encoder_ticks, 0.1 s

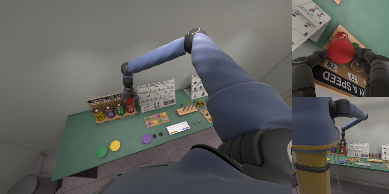R joints 94 25 -116 102 -60 -7 39, 757 -51 207, 11 8 -99, -58 81 0, 78, tips 0 -49 176, 15 52 178, -15 51 178. Torso joints 899. Base. Camera 134 -29 932, 63 -20 -75, -30 -95 0
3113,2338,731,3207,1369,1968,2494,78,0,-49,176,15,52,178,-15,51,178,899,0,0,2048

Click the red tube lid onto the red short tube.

3111,2337,731,3206,1370,1966,2494,63,0,-35,174,15,39,177,-15,40,177,899,0,0,2048
